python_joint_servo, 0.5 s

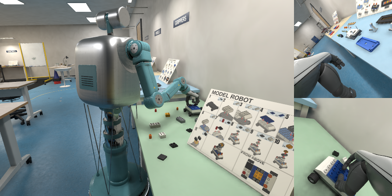R joints -4 18 12 115 -3 -76 38, 403 -425 55, 4 -2 -100, 74 -67 4, 8, tips 18 31 106, 19 62 108, 7 46 62. L joints 24 57 -22 135 27 -108 78, 408 352 209, 1 0 -100, -78 -63 -1, 75, tips 15 -2 124, 23 -92 125, 6 -92 125. Torso joints 330. Base. Camera -719 -876 458, 76 59 -27, 60 -80 -4
right.servo_j([-0.062, 0.315, 0.217, 2.010, -0.050, -1.334, 0.664])
right.gripper.move(0.008)
right.move_thumb(0.018, 0.031, 0.106)
right.move_index(0.019, 0.062, 0.108)
right.move_middle(0.007, 0.046, 0.062)
left.servo_j([0.427, 1.000, -0.389, 2.364, 0.474, -1.879, 1.364])
left.gripper.move(0.075)
left.move_thumb(0.015, -0.002, 0.124)
left.move_index(0.023, -0.092, 0.125)
left.move_middle(0.006, -0.092, 0.125)
torso.move(0.330)
base.move(0.000, 0.000, 0.000)

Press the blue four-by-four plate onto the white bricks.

right.servo_j([-0.115, 0.278, 0.196, 1.980, -0.152, -1.201, 0.709])
right.gripper.move(0.000)
right.move_thumb(0.018, 0.037, 0.104)
right.move_index(0.020, 0.054, 0.105)
right.move_middle(0.007, 0.045, 0.063)
left.servo_j([0.442, 0.991, -0.397, 2.360, 0.471, -1.890, 1.361])
left.move_index(0.023, -0.091, 0.125)
left.move_middle(0.006, -0.093, 0.125)
torso.move(0.329)
